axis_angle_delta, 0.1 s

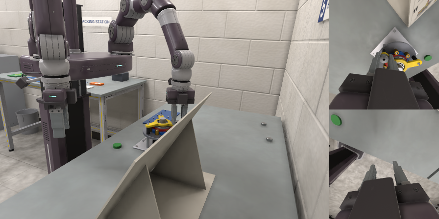R 294 -327 147, 0 0 -100, 70 -72 0, 50. L 490 15 115, -1 1 -100, -77 -64 0, 25. Base. Camera 842 -679 409, -49 82 -31, 85 52 4

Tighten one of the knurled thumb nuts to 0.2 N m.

right position: 0.0 0.0 0.0
left position: 0.1 -0.1 0.0; rotation: -0.01 0.01 -1.00 29.5; gripper: 0.0
base: 0.0 0.0 0.0
